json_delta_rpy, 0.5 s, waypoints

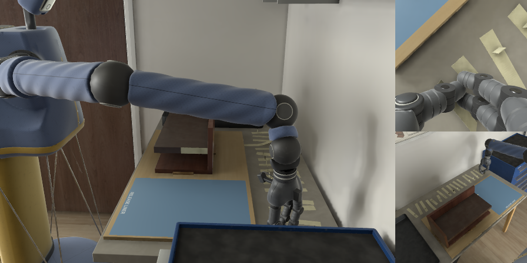R 1000 -551 32, 9 18 -98, 71 68 19, 0, tips 0 -5 176, 15 4 178, -15 4 177. Base. Camera 815 -1462 649, -6 94 -34, 100 7 0

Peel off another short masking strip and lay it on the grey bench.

{"arm": {"position": {"x": -0.3, "y": -0.1, "z": 1.1}, "thumb": {"thumb_x": 0.0, "thumb_y": 4.0, "thumb_z": -3.0}, "index": {"index_x": 0.0, "index_y": -4.0, "index_z": -2.0}, "middle": {"middle_x": 0.0, "middle_y": -2.0, "middle_z": -2.0}}}
